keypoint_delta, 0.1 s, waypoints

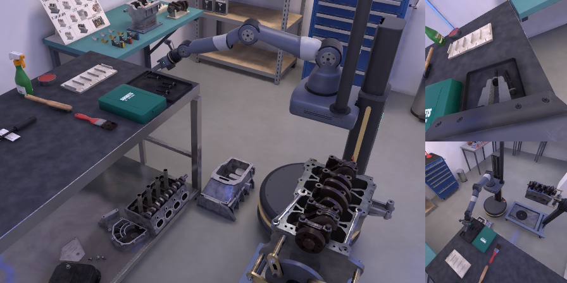R -284 990 1960, -75 62 22, 41 17 90, 13. Base. Camera 1864, 1 60 80, 100 -2 0

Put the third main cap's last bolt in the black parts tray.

R500513499506502511495498488 B500500500
